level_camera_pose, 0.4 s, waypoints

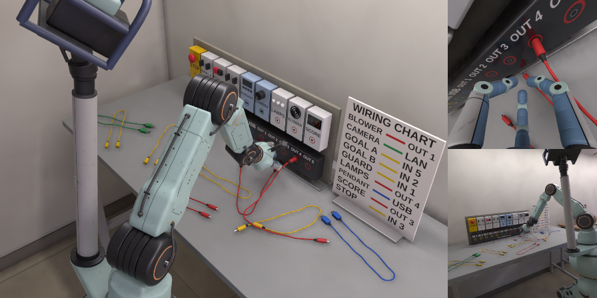R 162 980 1279, 46 64 61, -18 74 -64, 18, tips 0 -17 146, 15 8 146, -15 9 146. Base. Camera 1044, 0 59 81, 100 1 0
R541745570546564561482574436018t500500500i500500500m500500500 B500500500

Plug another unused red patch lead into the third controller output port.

R541751570546561564464579450019i501500500
